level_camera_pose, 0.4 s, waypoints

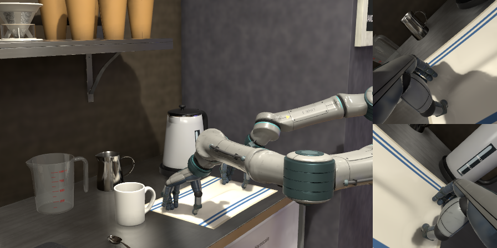R 151 481 1433, 0 100 0, -80 0 61, 55, tips 15 13 122, 21 83 123, 4 83 123, -12 84 119, -28 85 106. L -8 481 1222, -1 100 1, 80 1 -60, 55, tips 15 -13 122, 21 -83 123, 4 -83 123, -12 -84 120, -27 -85 105. Camera 1406, 0 20 98, 100 0 0
R538620608500600500420500561055t500500500i500500500m500500500r500500500l500500500 L498620555499600501580501440055t500500500i500500500m500500500r500500500l500500500

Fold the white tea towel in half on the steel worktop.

R537621608501600500420500561046t500504501i500496500m500495500r500495500l500496501 L498621555499600501580501440047t500497501i500505500m500506500r500504500l500504501
